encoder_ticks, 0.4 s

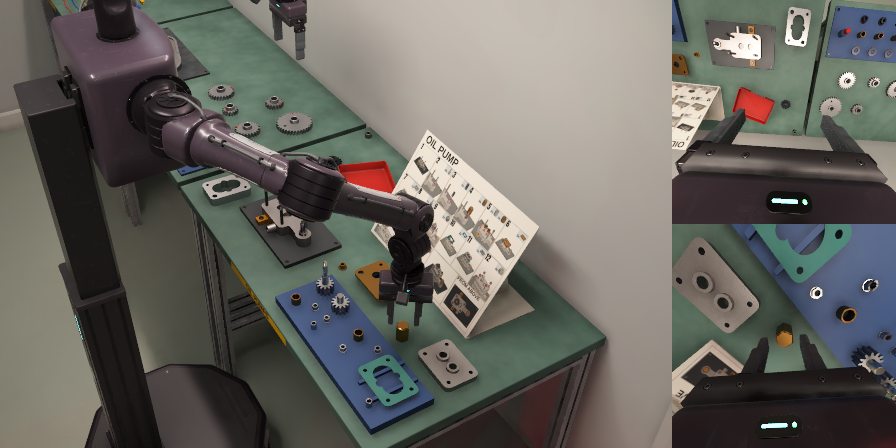R joints 87 66 -124 81 -54 4 -129, 441 -464 43, 0 0 -100, -82 57 0, 44. L joints 139 29 -130 97 -73 40 149, 503 183 392, 0 0 -100, 0 100 0, 110. Torso joints 894. Base. Camera -247 -1406 1256, 37 68 -63, 87 -49 0
3038,2800,640,2970,1439,2093,585,44,3633,2377,565,3151,1217,2500,3739,110,894,0,0,2048

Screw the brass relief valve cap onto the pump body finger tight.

2987,2766,639,2927,1489,2106,584,44,3632,2377,565,3151,1217,2500,3739,110,894,0,0,2048
